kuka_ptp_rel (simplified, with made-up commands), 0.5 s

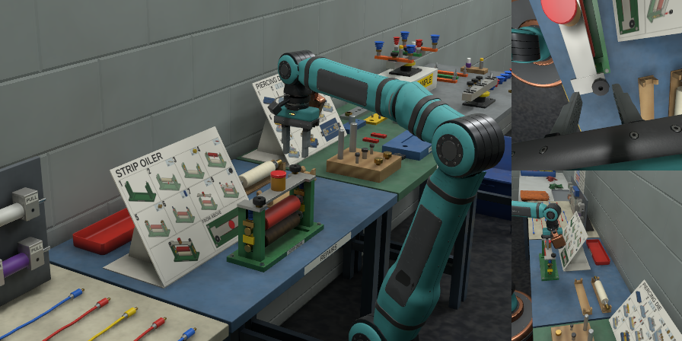R joints 35 -24 112 0 92 70, 348 -196 1043, 0 0 -100, 97 -25 0, 46. Base. Camera -169 1783 1724, 28 -90 -34, -95 -30 0

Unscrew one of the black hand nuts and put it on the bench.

PTP_REL {A1 0.75, A2 0.40, A3 4.10, A4 0.05, A5 -4.35, A6 14.75}
